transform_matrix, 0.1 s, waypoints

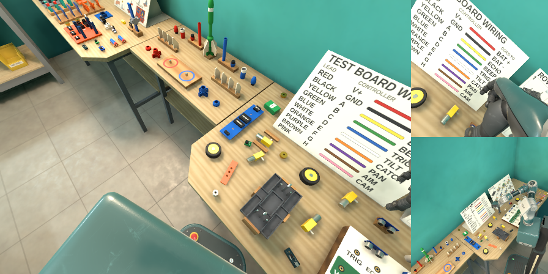R 434 -324 916, 0 1 -100, 97 -25 -1, 53, tips 15 0 124, 15 93 126, 6 44 75, -10 40 66, -21 39 60. Base. Head 28 58. Camera 113 28 1354, 46 25 -85, 48 -88 0
matrix: 0.254 0.967 -0.004 0.434 0.967 -0.254 0.011 -0.324 0.010 -0.006 -1.000 0.916; gripper: 0.053; thumb: 0.015 0.000 0.124; index: 0.015 0.093 0.126; middle: 0.006 0.044 0.075; ring: -0.010 0.040 0.066; little: -0.021 0.039 0.060
base: 0.000 0.000 0.000
head: 0.496 1.017

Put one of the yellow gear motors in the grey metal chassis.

matrix: 0.378 0.926 -0.002 0.430 0.926 -0.378 0.001 -0.338 0.000 -0.003 -1.000 0.876; index: 0.014 0.093 0.126; middle: 0.006 0.043 0.075
base: 0.000 0.000 -0.001
